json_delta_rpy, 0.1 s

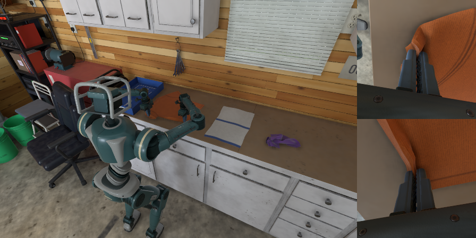R 544 -177 21, 0 0 -100, 99 -11 0, 4. L 491 130 23, 1 -2 -100, 100 -9 1, 4. Base. Camera -501 -713 984, 68 38 -63, 46 -89 -5

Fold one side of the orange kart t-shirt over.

{"right": {"position": {"x": -5.8, "y": -1.1, "z": 0.4}, "rotation": {"roll": 0.0, "pitch": 0.0, "yaw": 0.3}, "grip": 0.01}, "left": {"position": {"x": -6.5, "y": -1.7, "z": 0.6}, "rotation": {"roll": 0.1, "pitch": 0.3, "yaw": 0.3}}}
